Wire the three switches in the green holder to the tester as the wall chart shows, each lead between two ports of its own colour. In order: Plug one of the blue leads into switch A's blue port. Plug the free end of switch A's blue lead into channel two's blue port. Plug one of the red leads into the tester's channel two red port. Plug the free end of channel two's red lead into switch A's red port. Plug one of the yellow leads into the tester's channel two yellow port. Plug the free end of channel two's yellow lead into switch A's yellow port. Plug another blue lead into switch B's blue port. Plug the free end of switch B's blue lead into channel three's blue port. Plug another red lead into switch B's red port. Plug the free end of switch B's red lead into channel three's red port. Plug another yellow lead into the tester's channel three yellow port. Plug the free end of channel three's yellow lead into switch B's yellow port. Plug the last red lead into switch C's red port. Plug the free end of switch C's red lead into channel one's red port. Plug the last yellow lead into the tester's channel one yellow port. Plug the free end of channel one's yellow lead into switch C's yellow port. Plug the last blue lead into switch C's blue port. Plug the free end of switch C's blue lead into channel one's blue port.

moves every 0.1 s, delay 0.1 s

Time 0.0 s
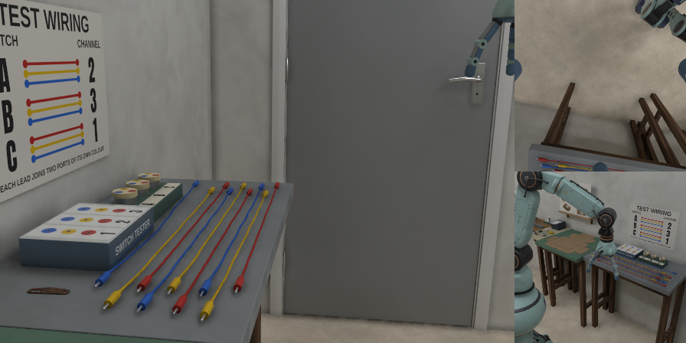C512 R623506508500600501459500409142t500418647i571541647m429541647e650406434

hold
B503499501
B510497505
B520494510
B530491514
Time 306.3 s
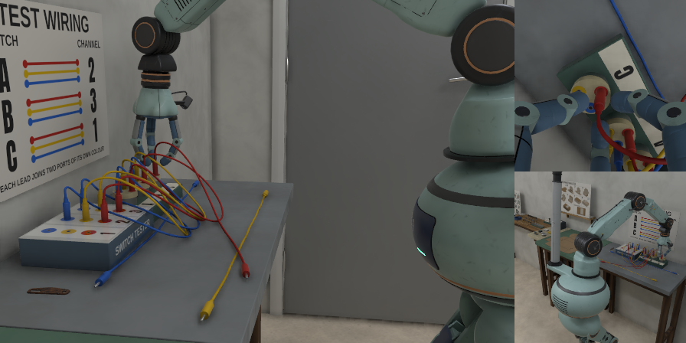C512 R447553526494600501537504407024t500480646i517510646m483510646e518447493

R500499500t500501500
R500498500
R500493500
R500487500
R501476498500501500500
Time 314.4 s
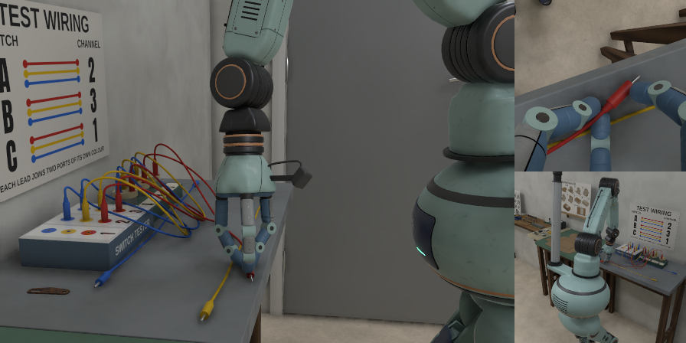C512 R498572433503598479419490443020t500492647i533519647m493504646e526429454

R499498500494499500500
R500497501487499498500
R500497501477500497500
R499498501469500497500
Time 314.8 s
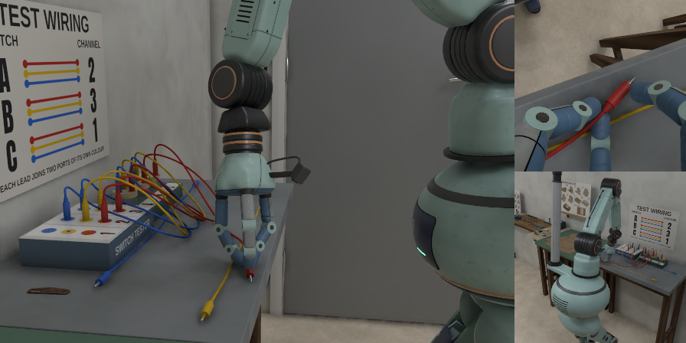C512 R498571433504595470419486443020t500492647i533519647m493504646e525430457

R498498502467500497500
R498499503467501497500
R499500503467501497500
R500501503474500498500
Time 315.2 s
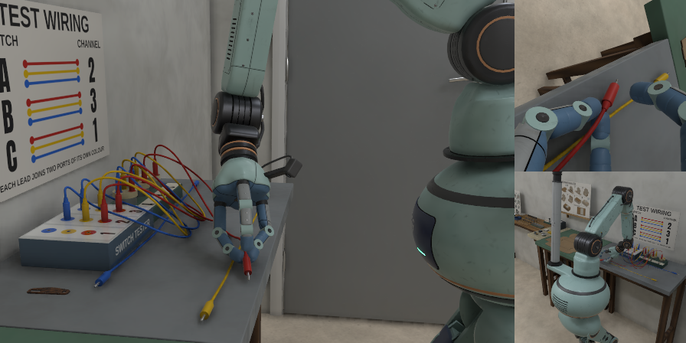C512 R497570432508572431418466455020t500492647i533519647m493504646e517441472

R500501502486500499500
hold
hold
hold
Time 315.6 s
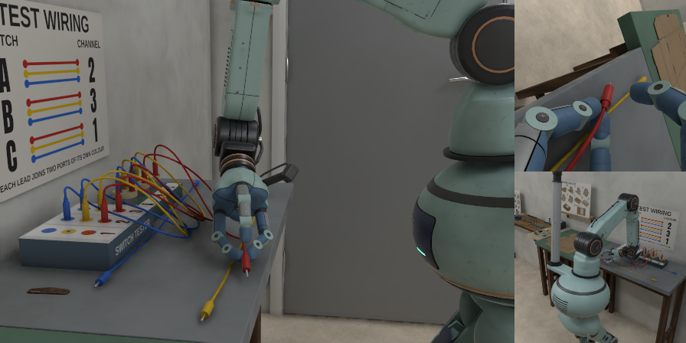C512 R497569433509553416417457464020t500492647i533519647m493504646e512451480

hold
Ri491495499
Ri493496502
Ri493496502
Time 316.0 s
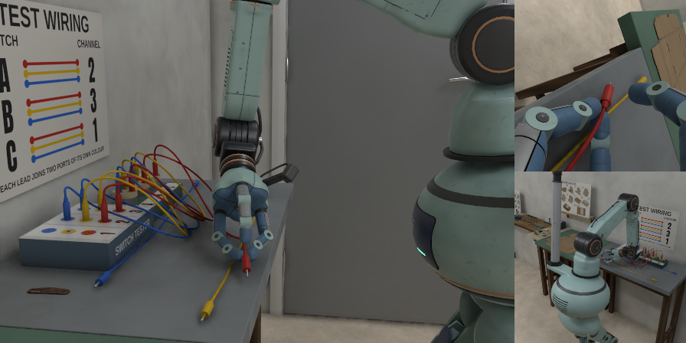C512 R497569433509553416417457464017t500492647i530517647m493504646e512452480

Ri493496501
Ri491494499
Ri490494499
Ri490494498
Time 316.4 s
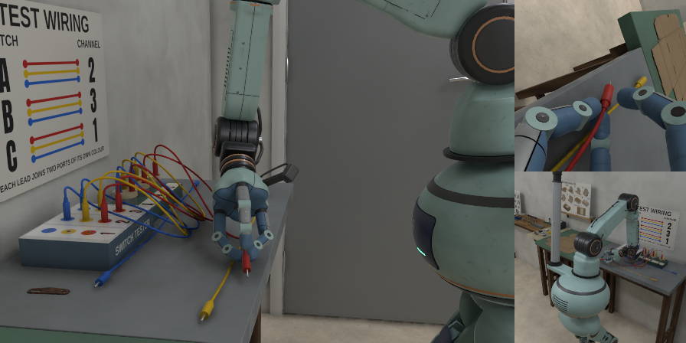C512 R497569433509553416417457464011t500492647i521512648m493504646e512452480

Ri492496499
hold
hold
hold
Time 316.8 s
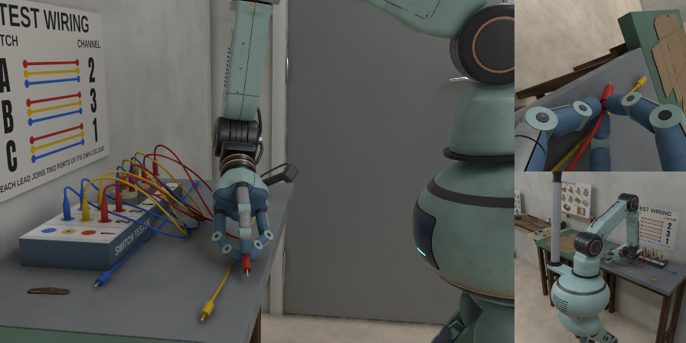C512 R497569433509553416417457464004t500492647i512507647m493504646e512452480

hold
hold
R500488499503502499500t500505500i495497499m504498500
R499475499507504498500
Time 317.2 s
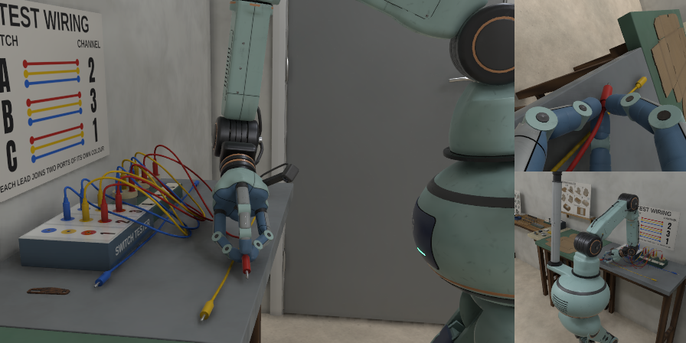C512 R497569433509554416417458464004t500492647i512507647m493504646e512452480

R498461500511507498500t500501500i499499499
R494451501515509497500t500505497i494496497m505496497
R488443501520512496500t500510495i488493493m511493493
R481439502524515495500t500515492i482490490m516490489
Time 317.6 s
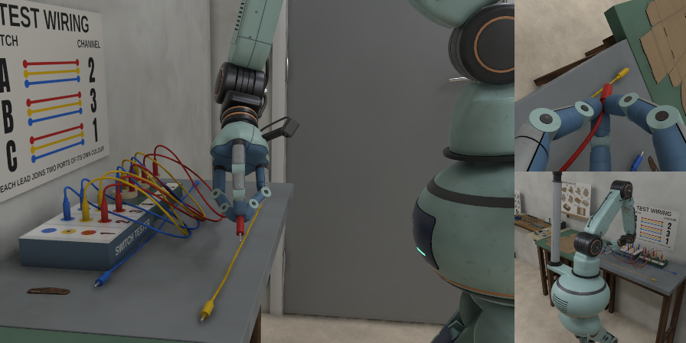C512 R495551433502569427411468468001t500493647i511506647m494503647e525432474

R473443503525516495500t500510495i487493494m511493493
R463451504526517495500t500507497i491495496m508495495
R449463505525517495500
R437474506524516495500
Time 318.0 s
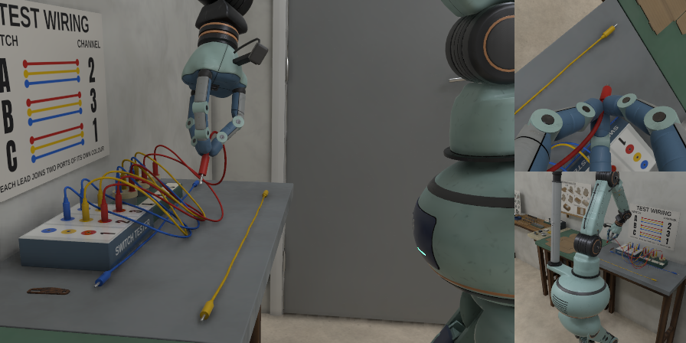C512 R481528436493591459403484481000t500494647i510506647m494503647e548413464

R433489505521514496500
R433502505518513497500
R438518504516511497500
R445531504514509497500
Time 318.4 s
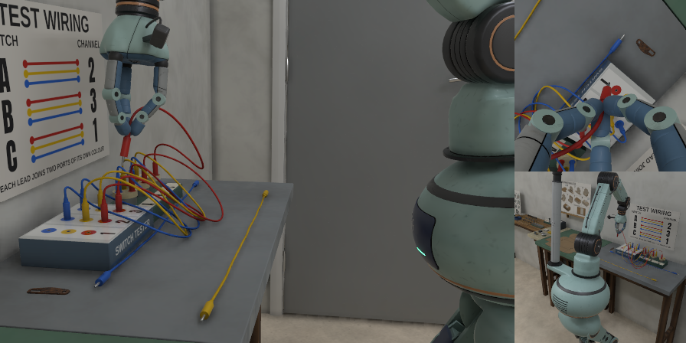C512 R453525439494599488400493498000t500495647i510506647m494504647e536420458

R463543503510507499500
R481547501505504500500
R493539501
R498527501
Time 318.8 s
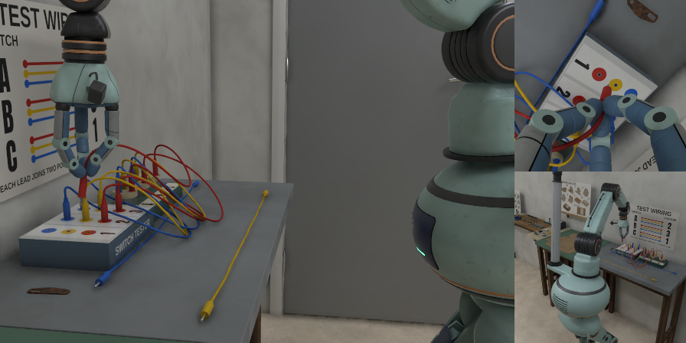C512 R439541440496600501400496505000t500495647i510506647m494504647e519438453

R501515501
hold
hold
hold
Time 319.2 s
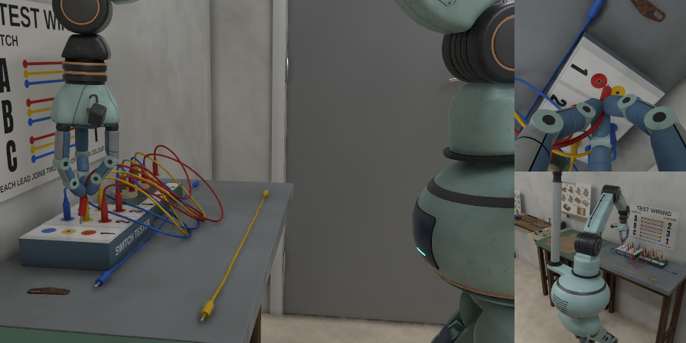C512 R439546440495600501400495505000t500495647i510506647m494504647e517441453

hold
R504504502
R508507505
R506507504
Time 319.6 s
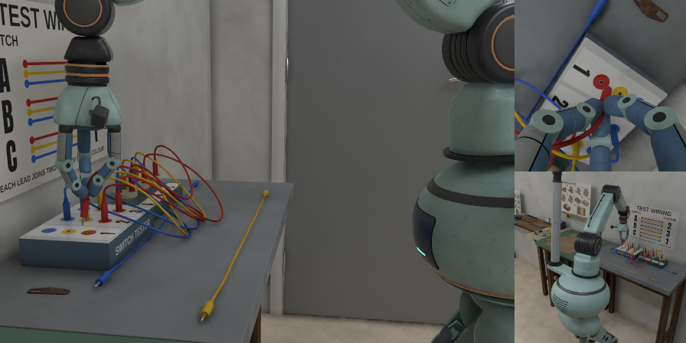C512 R440548441495600500400495505000t500495647i510506647m494504647e517441453

R502505502
hold
R500501500
hold
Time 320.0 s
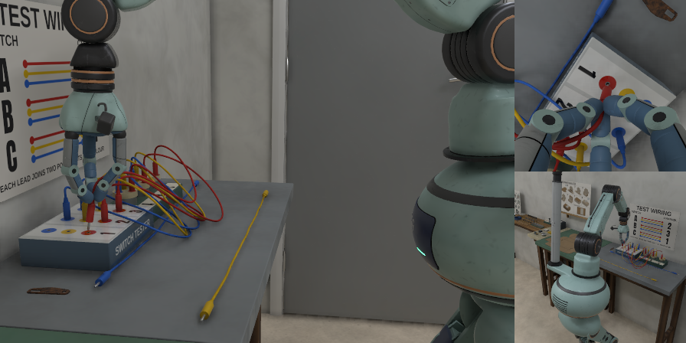C512 R441549442495600500400495505000t500495647i510506647m494504647e517441453

hold
R500501500
R501502501
R501503501
R500502500
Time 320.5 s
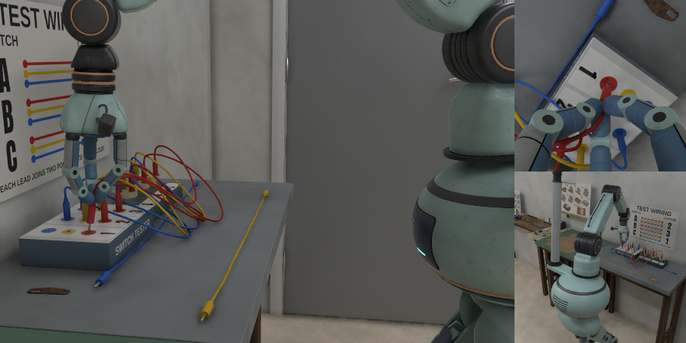C512 R441550442495600500400495505000t500495647i510506647m494504647e517441453

R499502500
R499502500
R499503500
R498502499
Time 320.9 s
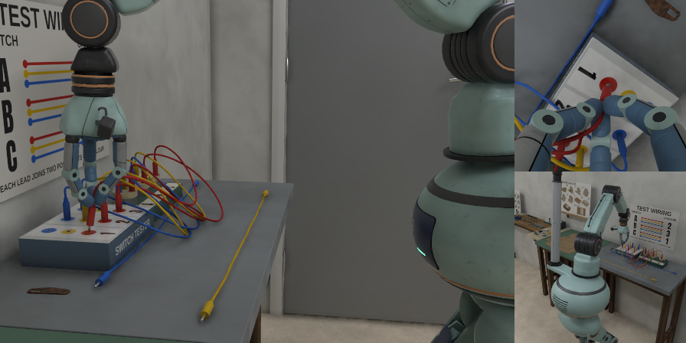C512 R441551442495600500400495505000t500495647i510506647m494504647e516441453

R496503498
R496504498
R496506498
R497508498
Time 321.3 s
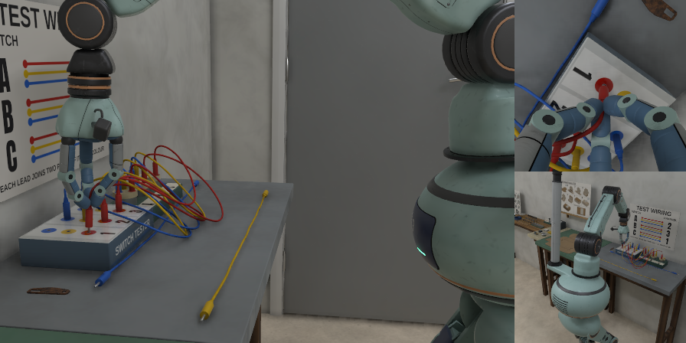C512 R440551441495600500400495505000t500495647i510506647m494504647e515443453

R499510499
R500513499
R501512500
hold
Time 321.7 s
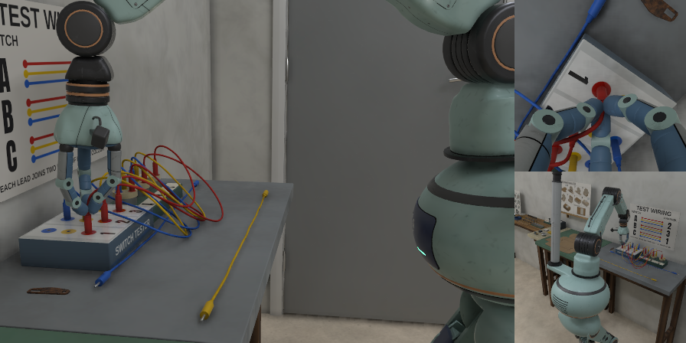C512 R439554441495600500400495505000t500495647i510506647m495504647e514445453

R500508500501500499500t500508496i490494495m509494495
Ri489493494m511493494
Rt500509495i488492493m512492493
R499501500500500500500t500510494i487492492m513492492
